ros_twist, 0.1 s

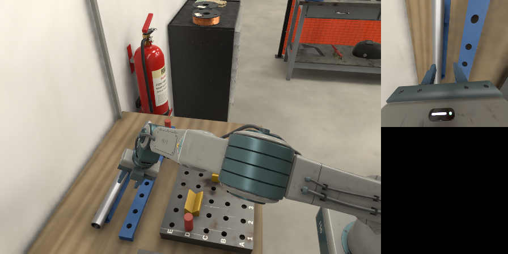R 737 -85 934, 49 3 -87, -86 -17 -49, 42. Base. Camera 407 406 1597, 19 -75 -63, -97 -23 -2

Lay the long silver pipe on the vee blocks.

twist: {linear: {x: 0.087, y: -0.033, z: -0.022}, angular: {x: 0.27, y: -0.14, z: -0.39}}
gripper: {position: 0.042}
cmd_vel: {linear: {x: 0.000, y: 0.000}, angular: {z: 0.00}}
